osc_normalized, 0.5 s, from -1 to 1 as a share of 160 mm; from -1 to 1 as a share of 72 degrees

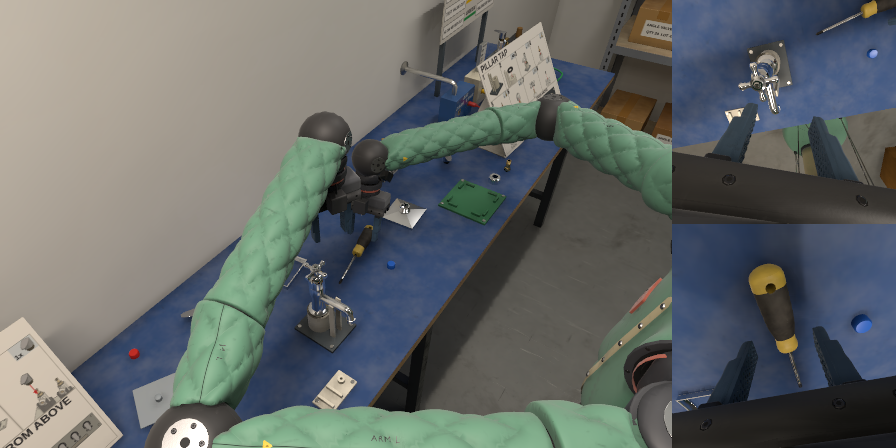R 762 -126 56, -4 21 -98, -98 -18 1, 56. L 684 99 285, -1 0 -100, -44 -90 0, 52. Base. Camera 232 652 965, 45 -57 -68, -80 -60 -3

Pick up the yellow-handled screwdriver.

[-0.004, 0.018, -0.055, 0.000, 0.000, 0.000, 0.09, 0.000, 0.000, 0.000, 0.000, 0.000, 0.000, 0.06, 0.000, 0.000, 0.000]
